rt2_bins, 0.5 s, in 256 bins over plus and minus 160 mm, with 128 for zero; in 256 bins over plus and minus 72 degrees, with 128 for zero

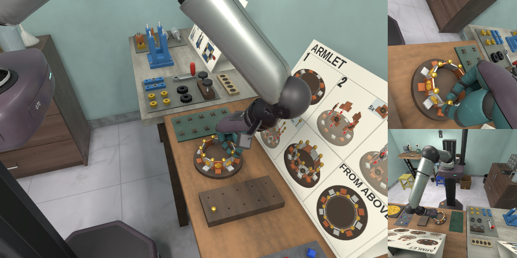R 535 -54 56, 9 6 -99, -59 81 0, 0, tips 15 36 125, 16 57 125, 6 45 63, -10 43 56, -22 42 51. Base. Camera 357 -486 525, 15 75 -64, 97 -24 -7

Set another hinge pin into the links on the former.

0 128 128 128 128 128 128 224 128 120 129 128 136 129 128 127 133 128 126 133 128 127 132 128 128 128
